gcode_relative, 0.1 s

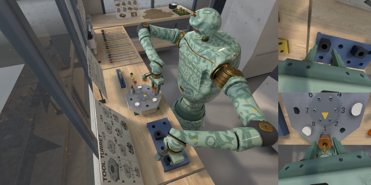R 381 -4 925, 0 2 -100, 22 -97 -2, 53. L 478 447 902, 0 0 -100, -1 -100 0, 48. Base. Camera 674 628 1621, -18 -66 -73, -96 29 -3

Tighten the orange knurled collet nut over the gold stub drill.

T1 G91 G1 X-0.4 Y0.3 Z0.0 A-0.1 B-0.2 C12.9 S53.3
